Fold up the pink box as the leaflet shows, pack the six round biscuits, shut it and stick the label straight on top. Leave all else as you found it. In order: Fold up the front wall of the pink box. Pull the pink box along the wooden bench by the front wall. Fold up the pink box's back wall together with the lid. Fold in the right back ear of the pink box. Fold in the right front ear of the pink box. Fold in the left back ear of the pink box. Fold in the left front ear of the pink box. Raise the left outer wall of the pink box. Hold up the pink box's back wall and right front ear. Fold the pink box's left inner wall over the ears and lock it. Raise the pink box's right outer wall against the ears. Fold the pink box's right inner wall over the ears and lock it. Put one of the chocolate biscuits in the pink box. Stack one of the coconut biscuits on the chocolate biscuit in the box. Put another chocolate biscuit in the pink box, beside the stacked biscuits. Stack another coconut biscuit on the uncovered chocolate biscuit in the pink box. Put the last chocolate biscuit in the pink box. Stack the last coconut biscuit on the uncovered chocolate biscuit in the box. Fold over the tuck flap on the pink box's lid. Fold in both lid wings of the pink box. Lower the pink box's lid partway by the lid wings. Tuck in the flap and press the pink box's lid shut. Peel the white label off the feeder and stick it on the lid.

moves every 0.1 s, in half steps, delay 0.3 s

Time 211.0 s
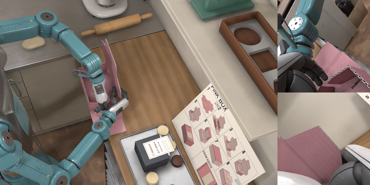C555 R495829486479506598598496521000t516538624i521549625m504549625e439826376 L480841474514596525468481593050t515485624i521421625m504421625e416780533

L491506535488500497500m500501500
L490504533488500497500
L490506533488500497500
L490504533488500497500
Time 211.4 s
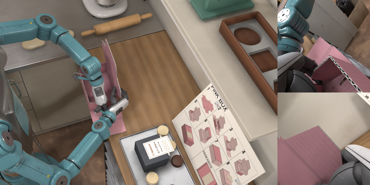C555 R495829486479506598598496521000t516537624i521549625m505549625e439826376 L479847478516597519467487594051t515486624i521421625m504420626e412784537

L489506533486500498500e469506529
L490506531488500497500
L494508520493500499500
L499512507
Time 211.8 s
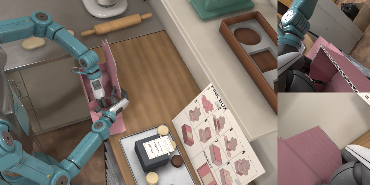C555 R495829486479506598598496521000t516537624i521549625m505549625e439826376 L476848484519598510467496594051t515486624i521420625m504420626e405786543

L501512502
L501514502
Li500500501m500501499
hold
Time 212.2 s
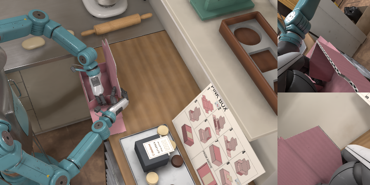C555 R495829486479506598598496521000t516538624i521549625m505550625e439826377 L475849486520598506467500595050t515486624i521421625m504420626e403787545

Li500499501
L500514504
Li500498501
R501504502t500514495i499490496m500495497
R503502501t500499500i500499500m500499500 Li500497500m500501500
R505500502i500501500m500501500 Li500497500
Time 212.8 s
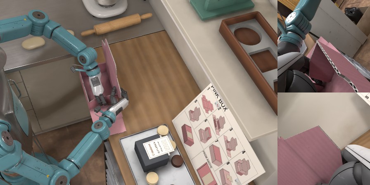C555 R495829486479506598598496521000t516538624i521549625m505550625e439826377 L476849486520598505468501595049t515486624i521422625m504421625e402788545

Rt500499500i500502500m500502500
Rt500499500i500502500m500503500 Lm500500501
Rt500498500i500503500m500503500 Li501497501
Rt499492500i499514501m500511500
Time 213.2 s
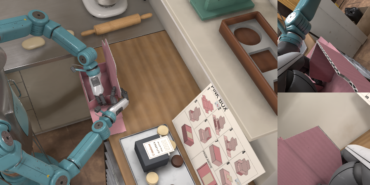C555 R495829486479507598598496521001t516535624i522550626m504551625e439825377 L476849486520598505468501595049t515486624i521422625m504421625e402788545

Rt499486500i499517501m500513500
Rt500483500i499517500m500518500 Li500496501
Rt500484500i500517499m500515500
Rt500491500m500513500
